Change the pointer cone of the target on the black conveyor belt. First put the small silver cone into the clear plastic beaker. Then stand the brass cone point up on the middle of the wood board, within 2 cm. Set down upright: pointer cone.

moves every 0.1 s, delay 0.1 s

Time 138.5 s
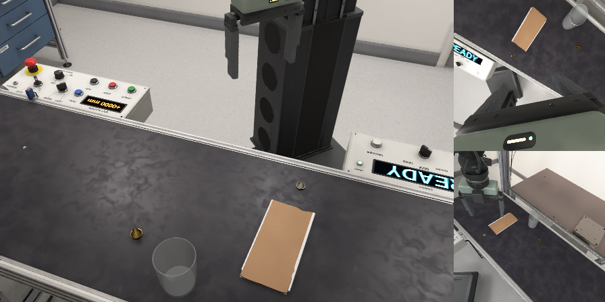C545 R515607410500600501410501456110e529539431

hold
R504500499
R516500494
R535500488
R551500486
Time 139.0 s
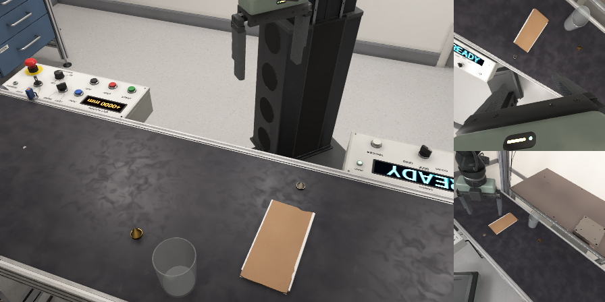C545 R523607407500600501410500456110e536539429

R556500487
R546500491
R527500496
R511500499
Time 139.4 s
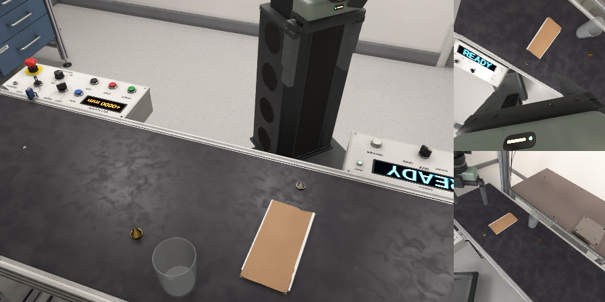C545 R542607403499600501410500456110e552539427

hold
hold
R500500500500500500460
R500500500500500500460
R500500500500500500460
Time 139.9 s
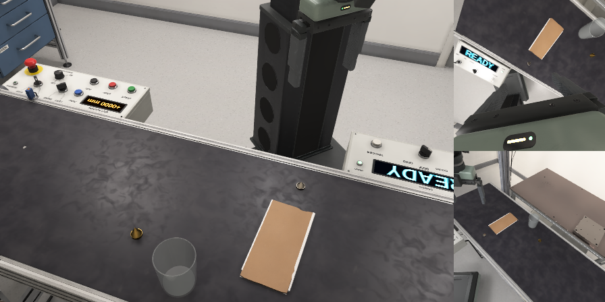C545 R542607403500600501410500456102e552539427

R499500500500500500460
R499500500500500500479
hold
hold
